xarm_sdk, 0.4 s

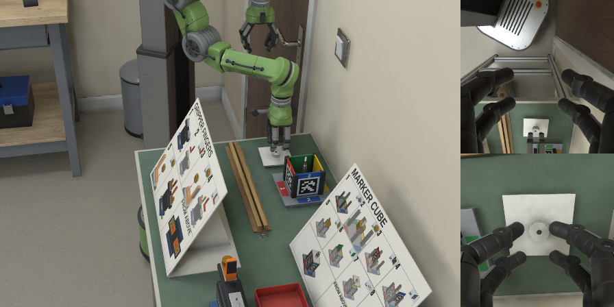R 373 -308 861, 0 0 -100, -45 89 0, 25, tips 19 -21 147, 18 21 147, -18 21 147, -18 -21 146. L 227 -36 1041, 0 0 -100, 88 47 0, 49, tips 18 33 146, 18 -33 146, -18 -33 146, -18 33 146. Base. Camera 697 -1882 2025, -23 76 -60, 95 30 2
right.set_servo_cartesian([373.3, -307.6, 860.9, -180.0, -0.3, -153.3])
right.set_gripper_position(171)
right.move_thumb(18.7, -20.8, 146.5)
right.move_index(18.4, 20.5, 146.7)
right.move_middle(-18.4, 21.1, 146.8)
right.move_ring(-18.4, -20.8, 146.3)
left.set_servo_cartesian([226.9, -36.4, 1041.4, -180.0, 0.0, 118.0])
left.set_gripper_position(333)
left.move_thumb(18.4, 32.6, 146.4)
left.move_index(18.4, -32.8, 146.4)
left.move_middle(-18.4, -32.8, 146.4)
left.move_ring(-18.4, 32.8, 146.4)
base.move(0.0, 0.0, 0.0)

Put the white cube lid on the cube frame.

right.set_servo_cartesian([371.4, -304.8, 851.1, -180.0, -0.2, -153.3])
right.move_thumb(18.7, -21.2, 146.7)
right.move_index(18.4, 20.7, 146.8)
right.move_middle(-18.4, 21.3, 146.9)
right.move_ring(-18.4, -21.2, 146.4)
left.move_thumb(18.4, 32.7, 146.4)
left.move_index(18.4, -33.1, 146.4)
left.move_middle(-18.4, -33.1, 146.4)
left.move_ring(-18.4, 33.1, 146.4)
